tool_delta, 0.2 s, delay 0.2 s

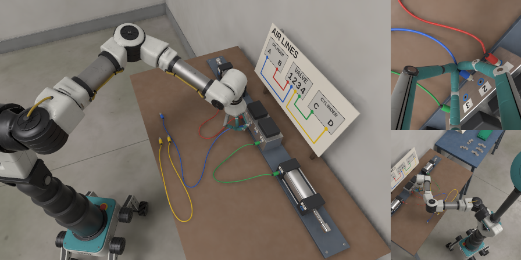R 143 911 641, 15 99 6, 88 -16 45, 1, tips 0 -4 199, 8 5 200, -7 2 198. Base. Camera 968, -3 82 57, 100 4 0

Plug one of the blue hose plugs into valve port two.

R500520506502501493499t500506497i488493495m506498498 B500500500
